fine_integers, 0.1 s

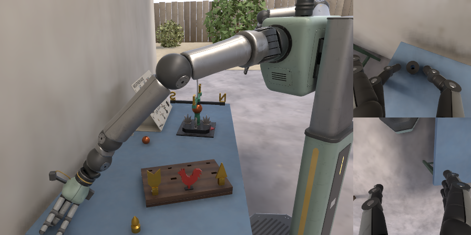R 459 -370 274, 0 0 -100, 76 65 0, 126, tips 0 -75 145, 23 74 147, 0 74 147, -23 74 147. L 332 912 21, 26 62 -74, 87 -47 -10, 48, tips 0 34 145, 23 -103 129, 0 -32 147, -23 -103 129. Base. Camera -440 1050 609, 71 -60 -36, -65 -76 -2
45922,-37044,27388,13228,28490,-59,12610,0,-7532,14508,2303,7365,14673,0,7365,14673,-2303,7365,14673,33173,91193,2056,-22393,-12777,-7870,4798,0,3362,14457,2303,-10285,12888,0,-3206,14686,-2303,-10287,12898,0,0,0

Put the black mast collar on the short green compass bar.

45929,-37045,27382,13232,28493,-40,12610,0,-7528,14510,2303,7360,14675,0,7360,14675,-2303,7360,14675,33186,91100,1991,-22393,-12775,-7873,4346,0,3062,14557,2303,-10329,12914,0,-2806,14686,-2303,-10286,12916,9,-5,0
